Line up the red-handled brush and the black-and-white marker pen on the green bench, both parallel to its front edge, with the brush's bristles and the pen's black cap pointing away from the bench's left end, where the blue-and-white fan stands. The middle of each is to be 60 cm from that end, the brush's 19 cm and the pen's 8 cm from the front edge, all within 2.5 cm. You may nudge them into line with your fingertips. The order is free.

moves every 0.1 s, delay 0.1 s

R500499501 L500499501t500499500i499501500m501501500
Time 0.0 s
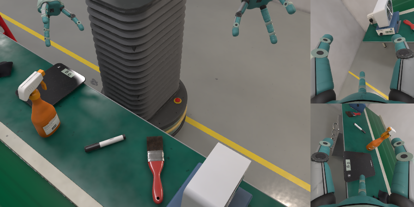C548 R411646467536542416411488456142t500418647i571541647m429541647e350649566 L574610416509538408401512495142t500582647i571459647m429459647e520549438

L498498500502503499500t500491500i492505500m508505500
L494496497506508498500t500488500i490506500m510506500
L490493494510515497500t500489500i490505500m510505500
L487492492514521496500t500492500i491505500m510505500
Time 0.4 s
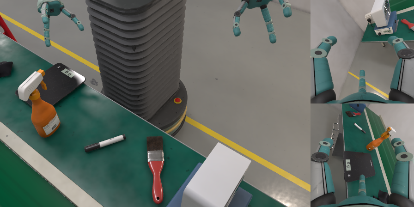C548 R411647467536542417411488456142t500418647i571541647m429541647e350649566 L573610415505542409401514501128t500572647i562464647m438464647e520549438

L485491490517525496500t500494500i490505500m510505500
L484491488519529495500t500495500i490506500m510506500
L484491488520531494500t500495500i491506500m509506500
L483491487520532493500t500493500i490506500m510506500
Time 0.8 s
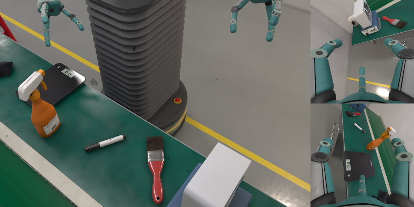C548 R411647467536542417411488456142t500418647i571541647m429541647e350649566 L567608412483559421406515532105t500564647i551470647m449470647e516547440

L483491487520532493500t500492500i490506500m510506500
L482491487519533492500t500492500i490506500m510506500
L482493487517533491500t500492500i496502500m504502500
L481494487516534490500t500491500i496502500m504503500
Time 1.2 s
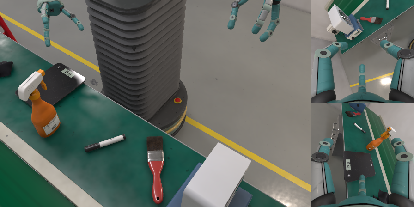C548 R411647467536542417411488456142t500418647i571541647m429541647e350649566 L561606408465574443423512563084t500556647i541476647m459476647e515544442

L481496487515534490500t500491500i497502500m503502500e498498502
L480498487514534489500t500499500i498501500m502501500e498500500
L479500487512534489500t500492499i486508497m514508497e496502498
L478502487511535488500t500496500i499501500m501500500e493505495
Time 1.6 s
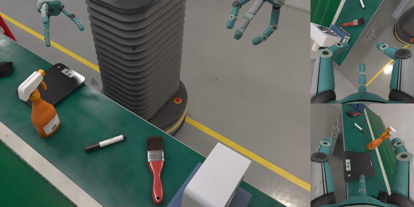C548 R411647466536542417411488456142t500418647i571541647m429541647e350649566 L554606404458588478459504591072t500547647i537479647m463479647e515544443

L478504486510535488500t500491499i491505498m509505498
L478505485509535488500t500499500i505497501m494497501
L478506485507535488500
L478507484506536488500
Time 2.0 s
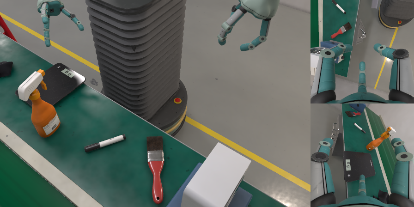C548 R411647466536542417411488456142t500418647i571541647m429541647e350649566 L547608400467594504498495600060t500540646i532482646m468482646e512545441

L478507483505536487500
L478507481505536487500m499499500e480516491
L479508479504536486500e478516491
L480509478503536486500
